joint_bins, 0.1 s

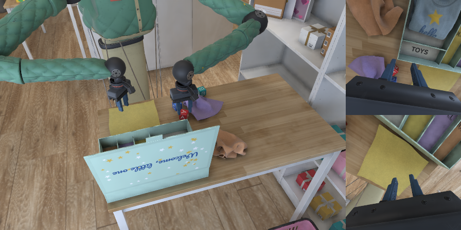R joints 72 54 -98 132 -113 81 43, 528 -184 147, 0 0 -100, 61 -79 0, 31. L joints 66 35 -84 109 68 -89 65, 684 52 147, 1 0 -100, -15 -99 0, 41. Torso joints 836. Base. Camera 1492 -335 962, -67 28 -68, 42 91 -4

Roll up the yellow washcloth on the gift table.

126 127 130 126 128 128 141 73 126 131 127 138 126 128 134 90 128 128 128 128
